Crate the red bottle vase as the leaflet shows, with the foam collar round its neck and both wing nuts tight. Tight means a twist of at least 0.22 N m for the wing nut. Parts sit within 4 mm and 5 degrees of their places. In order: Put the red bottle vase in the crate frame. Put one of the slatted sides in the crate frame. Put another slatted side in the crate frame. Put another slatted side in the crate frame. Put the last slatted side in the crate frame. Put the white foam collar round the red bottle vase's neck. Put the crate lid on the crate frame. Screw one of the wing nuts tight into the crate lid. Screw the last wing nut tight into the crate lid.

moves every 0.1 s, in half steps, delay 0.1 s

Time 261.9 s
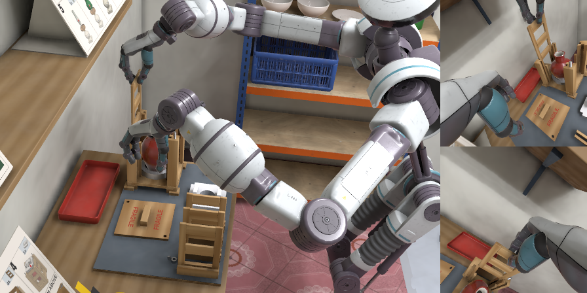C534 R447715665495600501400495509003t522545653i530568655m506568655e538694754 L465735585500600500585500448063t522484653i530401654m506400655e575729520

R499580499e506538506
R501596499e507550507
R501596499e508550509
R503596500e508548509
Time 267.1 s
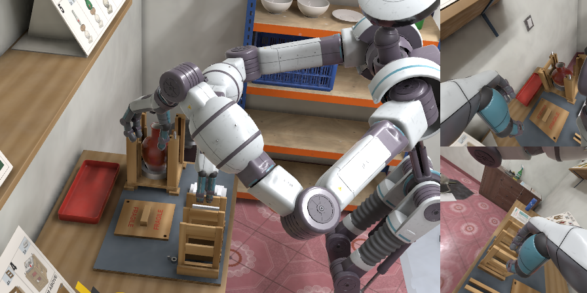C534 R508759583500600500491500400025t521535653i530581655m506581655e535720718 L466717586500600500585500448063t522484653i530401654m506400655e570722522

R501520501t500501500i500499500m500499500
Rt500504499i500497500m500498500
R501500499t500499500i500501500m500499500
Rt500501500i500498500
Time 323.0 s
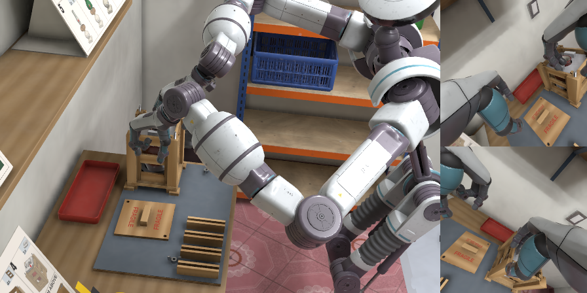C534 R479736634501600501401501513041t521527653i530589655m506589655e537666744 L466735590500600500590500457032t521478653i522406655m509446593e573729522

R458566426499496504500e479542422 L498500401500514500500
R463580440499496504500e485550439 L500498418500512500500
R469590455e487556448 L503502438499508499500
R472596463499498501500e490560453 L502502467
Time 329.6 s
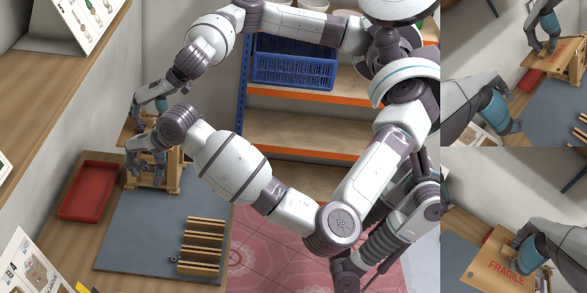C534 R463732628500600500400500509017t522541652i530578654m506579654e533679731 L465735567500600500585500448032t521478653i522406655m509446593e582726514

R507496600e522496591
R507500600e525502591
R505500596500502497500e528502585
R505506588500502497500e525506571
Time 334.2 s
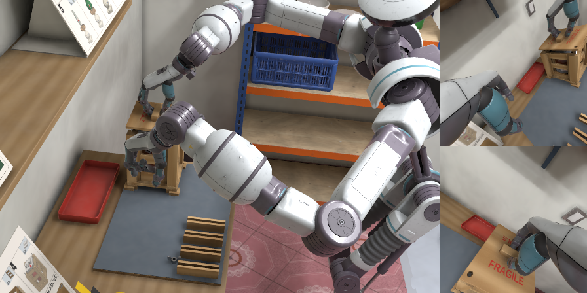C534 R465741662500600501400500509017t522541653i530578654m506579654e542683764 L465735568500600500585500448032t521478653i522406655m509446593e582726514

hold
hold
hold
R500508500
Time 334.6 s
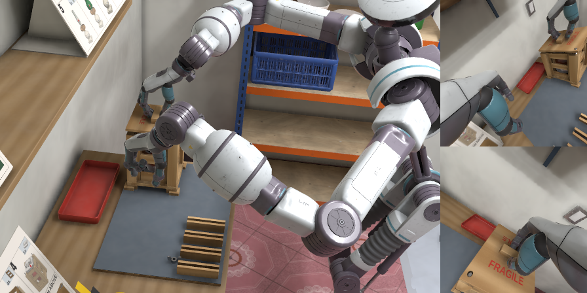C534 R465742662500600501400500509017t522541653i530578654m506579654e542684764 L465735568500600500585500448032t521478653i522406655m509446593e582726514

R500518500
R497522500
R499518499t501511497i499492498m500496499e500502500
R500512500t500504499i500498499m500499499
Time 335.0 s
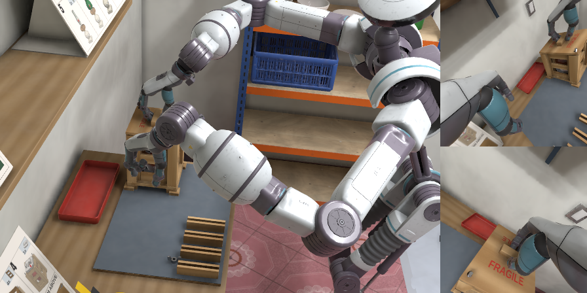C534 R464746662500600501400500509017t522541653i530578654m506578654e542685764 L465735568500600500585500448032t521478653i522406655m509446593e582726514

Rt500500499i500501500m500501500
Rt500499500
Ri500501500m500501500
Rt500499500i500501500m500501500
Rt500497500i500503500m500503500
Rt500492500i500506500m500505500
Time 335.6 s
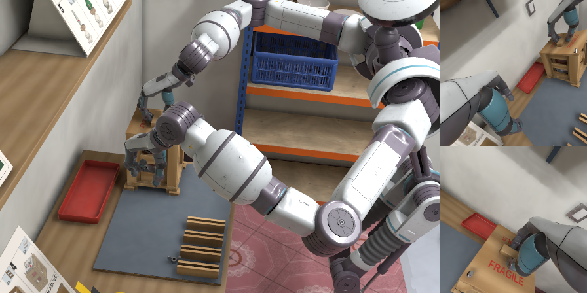C534 R464746662500600501400500509021t522539653i530580654m506580654e542685764 L465735568500600500585500448032t521478653i522406655m509446593e582726514

Rt500491500
Rt499491501i500504501
Rt499493501i500503501m500501501
Rt499495501i500503501
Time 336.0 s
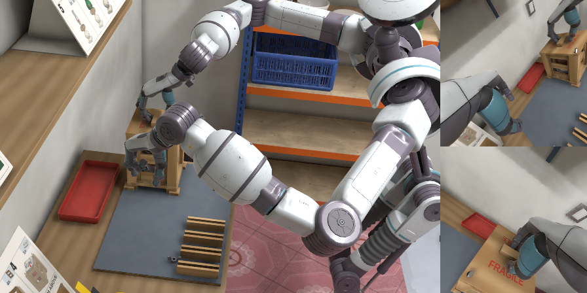C534 R464746662500600501400500509033t522531652i530585654m506585654e542685764 L465735568500600500585500448032t521478653i522406655m509446593e582726514

hold
Ri500503501
hold
R500500500t500499500
R501484501t500501500i500502500
R504466504t500503500
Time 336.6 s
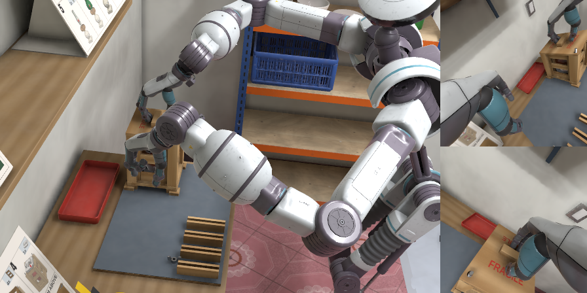C534 R465746662500600501400500509039t521527653i530587655m506585655e542685764 L466735568500600500585500448032t521478653i522406655m509446593e582726514

R521452510i500499500
R541450516i500497500
R552456519t500501500e518472533
R554468520t500501500e520476534
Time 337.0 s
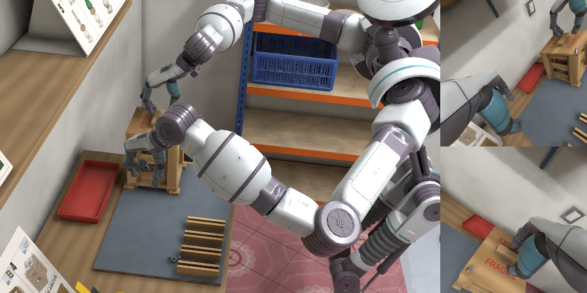C534 R469737664500600501400500509036t521530653i530587655m506585655e544681767 L465735567500600500585500448032t521478653i522406655m509446593e582726514

R541478516e514484523
R527486510
R513494504
hold
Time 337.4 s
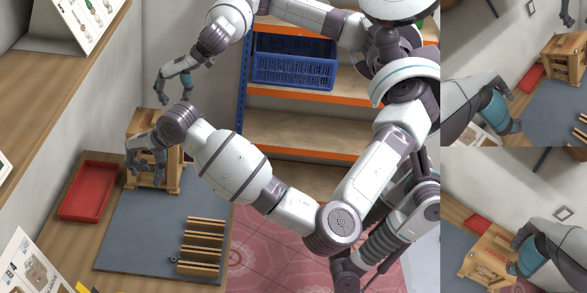C534 R478732667499600500400499509035t521530653i530585655m506585655e547678773 L466735568500600500585500448032t521478653i522406655m509446593e582726514

hold
hold
Rt500499500i500502500m500499499
Rt500490502i499513502m500490493
Rt500475502i496529502m501477474
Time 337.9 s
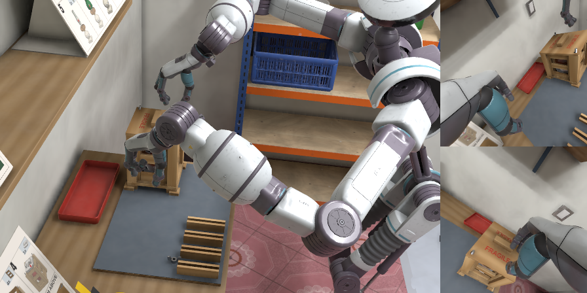C534 R479732667500600501400500509035t521530653i530586655m506585655e548677773 L465735568500600500585500448032t521478653i522406655m509446593e582726514

Rt500463499i494533499m502471453
Rt501470498i493529496m503482451
Rt500479497i495517496m501493471
Rm501498489
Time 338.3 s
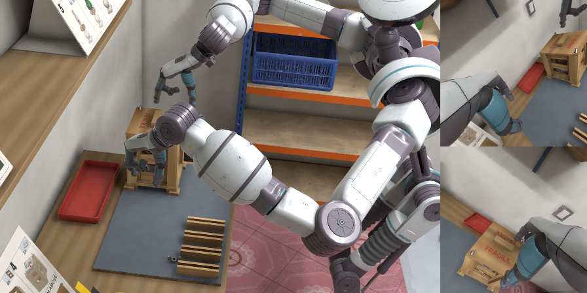C534 R479732667500600501400500509072t521496654i524621655m508555608e548677773 L465735568500600500585500448032t521478653i522406655m509446593e582726514

Rm500500494
hold
R511494503t500506501i500497501m500501497
R530480510500502500500t500510501i500494501
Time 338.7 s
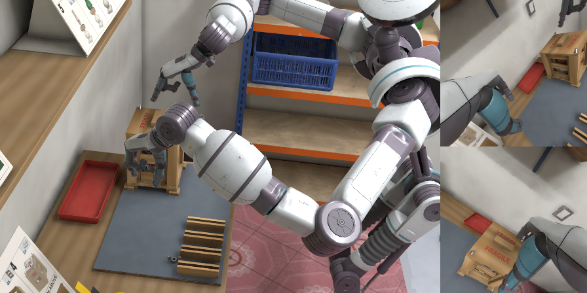C534 R479732667500600501400500509084t521487652i521628653m508554593e548677773 L465735568500600500585500448032t521478653i522406655m509446593e582726514

R551462517500504503500t500512501i500491501
R566448524500506503500t500511500i500491500e525466534
R578444530500506500500t500511500i500494499
R585448529500508500500t500511500i500496498
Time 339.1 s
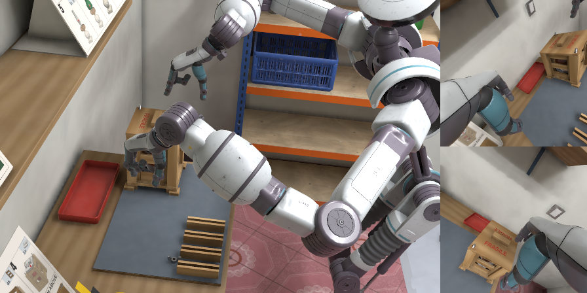C534 R488725670498600500401498512065t522500653i521616657m509554593e551674778 L465735568500600500585500448032t521478653i522406655m509446593e582726514

R582482526500508500500t500511500i500495499
R569526521501508499500t500511500i500493500e515506524
R548568517501508499500t500510500i500491500e507522516
R523590509503508500500t500509500i500489500e494540503
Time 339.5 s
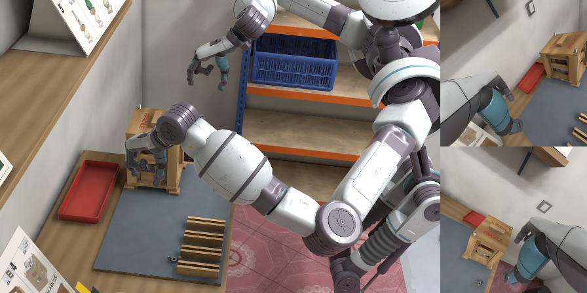C534 R505721676497600500402497517048t521514653i522609655m509554593e556671785 L466735568500600500585500448032t521478653i522406655m509446593e582726514

R506600503500506500500t500509500i500489500e490548493
R500602500500506500500t500508500i500489500e490548496
R500600500501506501500t500508500i501489500
R500604500501506501500t500509500i501489500
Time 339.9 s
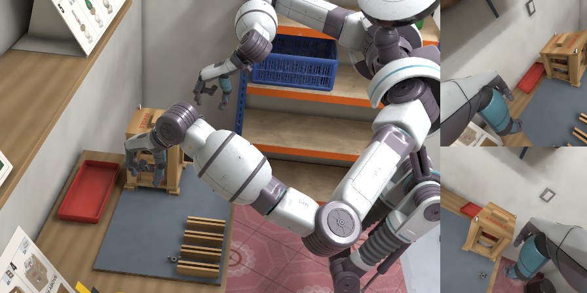C534 R508741677496600500403496522030t521525653i522595655m509554593e555680785 L465735568500600500585500448032t521478653i522406655m509446593e582726514

R499606501499506501500t500509500i501489500e493556493
R500604500499508501500t500501499i500496499e493554490
R500600500500508503500t501508498i501490498m500500497e492556486
R499600499500506503500t500501500i500498500m499500500e493558484
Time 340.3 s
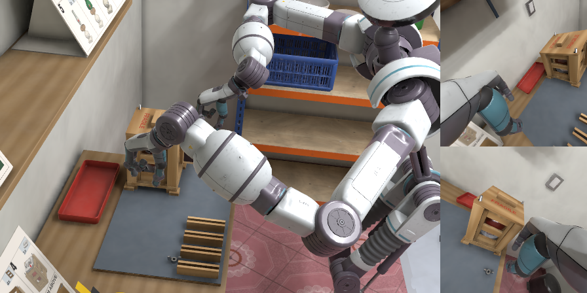C534 R508763677496600501404496527015t521534653i523583655m509554593e553693783 L465735568500600500585500448032t521478653i522406655m509446593e582726514

R500600500500506503500t500501500i500499500m500500501e496558487
R500598503t500507499i501493499m500500498e500558486
R503586503500504503500t500500501i500500501m500500501e501548490
R503564503t500503500i500497500m500500499e501536493
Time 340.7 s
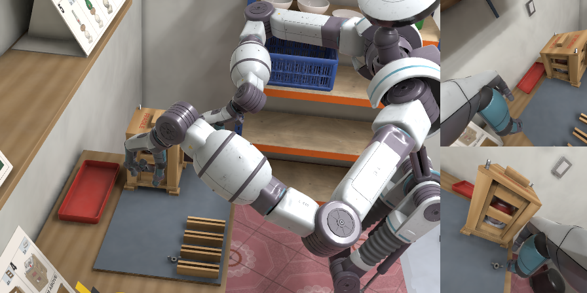C534 R508785677494600501405494531010t522537653i523579654m508554592e552705780 L465735567500600500585500448032t521478653i522406655m509446593e582726514

R503538500t499496501i499505501m500500502e501520499
Rt500498500
hold
Ri500501500
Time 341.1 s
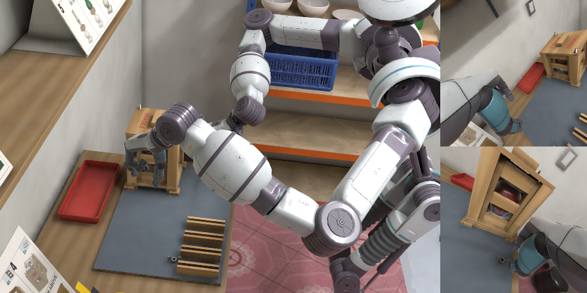C534 R508794678494600501406493532010t521537653i523579655m508554593e552710778 L465735568500600500585500448032t521478653i522406655m509446593e582726514

hold
R500510500500498500500
R501526501499496499500
R500536503499496499500t500503500i500497500
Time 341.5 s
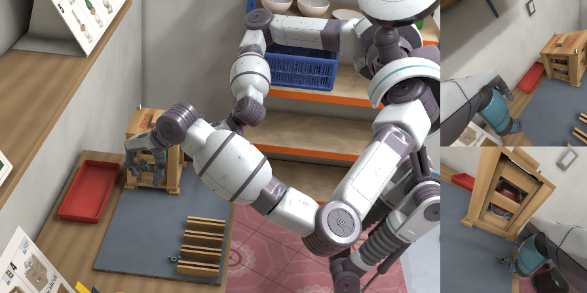C534 R508796678494600501405494531011t521536653i523580655m508554593e552711778 L465735568500600500585500448032t521478653i522406655m509446593e582726514

R500536503500496500500t500502500i500498500
R503526503500496500500t501507498i501493498m500500497
R503512500t500501500i500498500m500499500
Rt500502500i500498500m500500501
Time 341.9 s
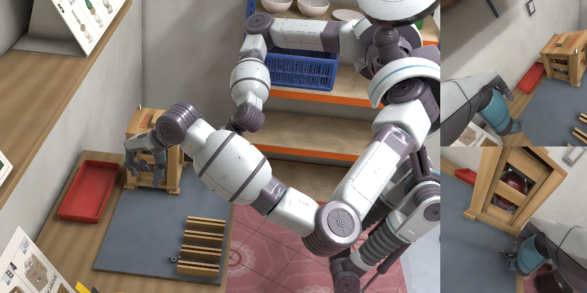C534 R509802678494600501404494529004t522540652i524575654m508554591e554715779 L465735568500600500585500448032t521478653i522406655m509446593e582726514

Rt500506499i501494499m500500498
Rt499500501i500500501m500501501
Rt499501501i500498501m500500501
Rt499501501i500499501
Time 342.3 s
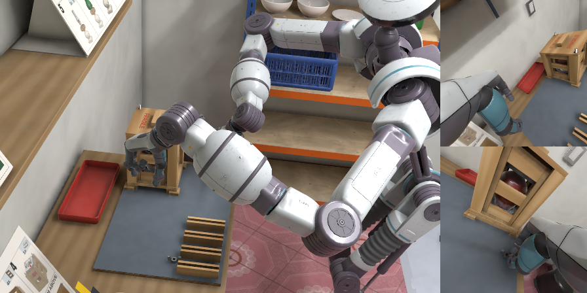C534 R509802678494600501404494529001t522542653i524574655m509554592e554715779 L465735568500600500585500448032t521478653i522406655m509446593e582726514

Rt500504500i501495500
Rt500505500i501494500
Rt500505500
Rt500504500i500495500
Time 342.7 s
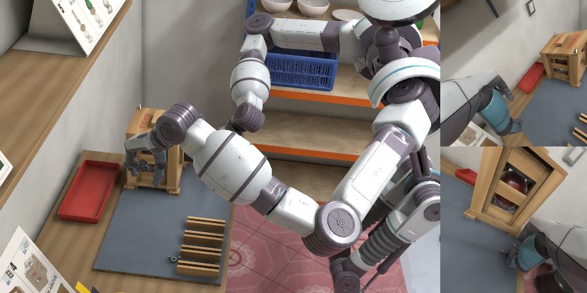C534 R509802678494600500404494529000t521546653i525569655m508554593e554715779 L465735568500600500585500448032t521478653i522406655m509446593e582726514

Rt500502499i500496499
Rt501508497i501490496m500500497
Rt502514495i503485494m500499496
Rt502516494i503485494
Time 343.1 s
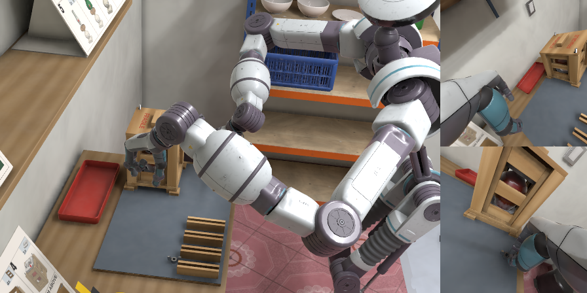C534 R509802678494600500404494529000t521547653i525566655m508554591e554715779 L465735568500600500585500448032t521478653i522406655m509446593e582726514

Rt502516494i503485494m500500496
Rm500500496
Rt502515495i502484494m500500496
R500494500m500500496e497490500
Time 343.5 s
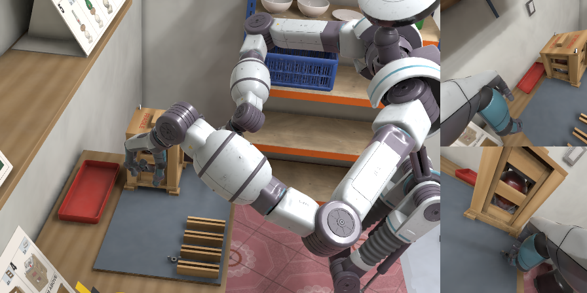C534 R509802678494600501404494529000t521548652i526566655m509554586e554715779 L465735568500600500585500448032t521478653i522406655m509446593e582726514

R500484500e497484500
R499464501m500500496e499478504
R500446503e500470508
R500440500m500501497e499468510
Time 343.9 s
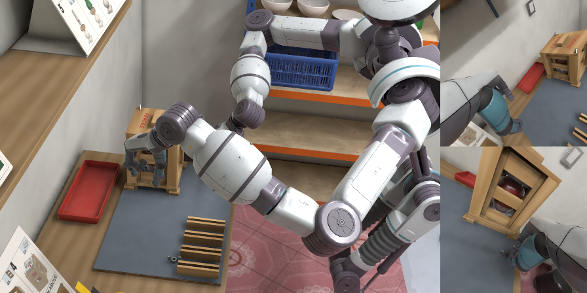C534 R508797678494600501404494529000t521548653i525566655m509554582e553712780 L465735568500600500585500448032t521478653i522406655m509446593e582726514

R499448499e499472504
R501468499
Rt503515495m500501499
R500500500
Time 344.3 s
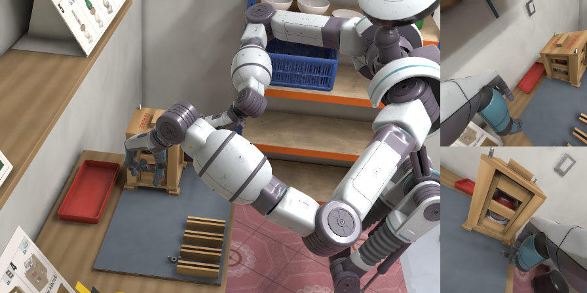C534 R509787678494600500404494529000t521548653i525566655m509555580e553706781 L465735567500600500585500448032t521478653i522406655m509446593e582725514

hold
hold
R497476500500492500500
R493448501500484500500
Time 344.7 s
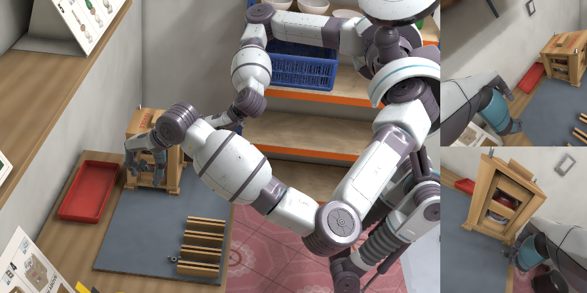C534 R509787678494600501404494528000t521548653i525566655m509556579e553706781 L465735568500600500585500448032t521478653i522406655m509446593e582726514

R489424503500476500500e515444533
R487410504500470500500e521434538
R484398504500466500500e528430543
R483392503499466501500e532432541
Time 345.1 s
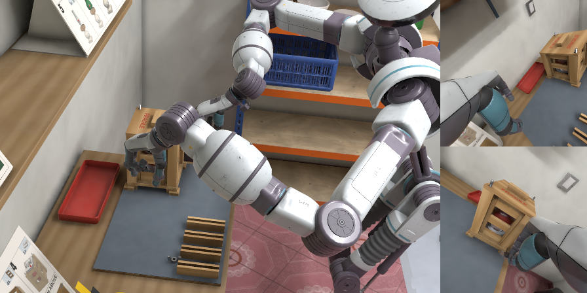C534 R506770679494600500401494509000t521548653i525566655m509556579e556696787 L465735568500600500585500448032t521478653i522406655m509446593e582726514

R483390503499466501500e535436541
R483396506500466500500e534444534
R472406506499466499500e531454528
R459420504499466499500e525462523
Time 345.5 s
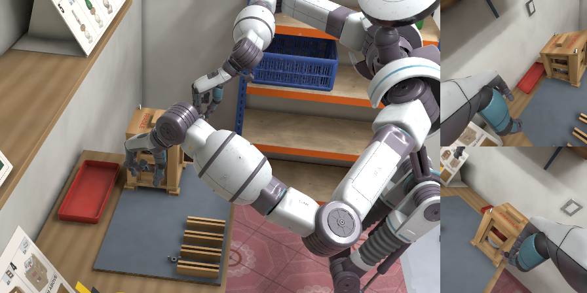C534 R502748679493600499402493484000t521548653i525566655m509556579e563682795 L465735568500600500585500448032t521478653i522406655m509446593e582726514

R443438505499464501500e520472517
R431454504499464501500e508482506
R418470505497466500500e497490494
R408484507497466500500
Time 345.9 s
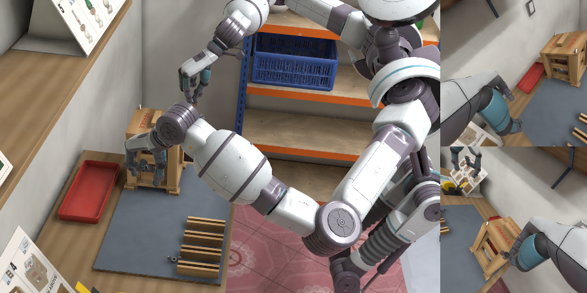C534 R490735680493600497409493459000t521548653i525566655m509556579e567676798 L465735568500600500585500448032t521478653i522406655m509446593e582726514

R401494508499466501500
R397500510499466501500
R394504510499468501500e465516462
R392504508499468501500
